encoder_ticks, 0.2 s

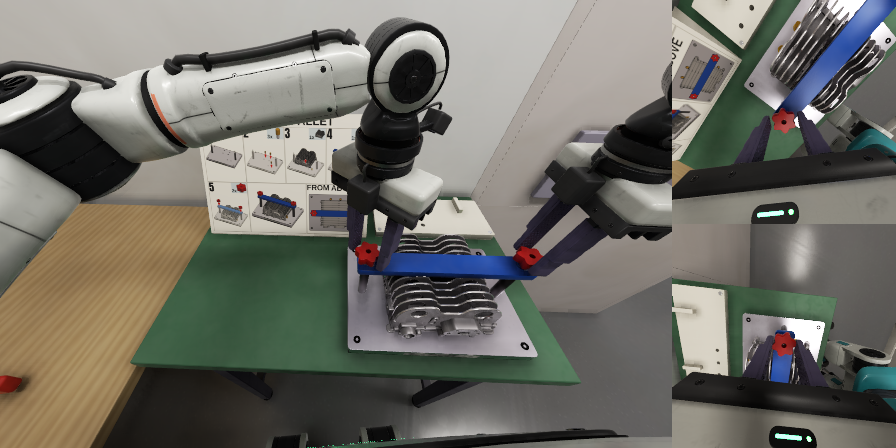R joints 124 77 -106 122 -75 100 144, 346 -345 159, 0 0 -100, -99 15 -1, 40. L joints 100 0 -82 88 99 -98 -139, 376 -77 158, 0 0 -100, -75 -66 0, 50. Torso joints 330. Base. Head -4 46. Camera 151 -6 460, 69 -5 -72, -7 -100 0
3460,2929,837,3441,1193,3190,3683,40,3182,2044,1117,3050,3179,929,465,50,330,0,0,2048,2002,2569

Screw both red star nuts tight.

3460,2929,837,3441,1193,3191,3691,31,3188,2044,1111,3050,3186,934,737,50,330,0,0,2048,2002,2569
